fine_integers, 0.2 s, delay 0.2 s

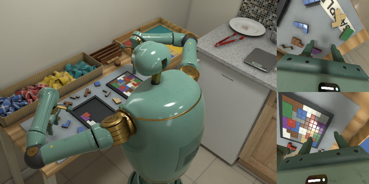R 499 -320 93, 0 0 -100, 61 -79 0, 72. L 452 306 74, 0 0 -100, -53 85 0, 56. Base. Camera -439 812 1215, 46 -59 -67, -73 -67 9
49887,-31972,9275,29725,10142,-52,7186,45237,30630,7415,8612,-30173,-44,5635,0,0,0

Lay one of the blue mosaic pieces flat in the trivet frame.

49894,-31979,9270,29729,10145,-47,7186,46194,23729,5622,8619,-30187,-33,5635,18,18,-1
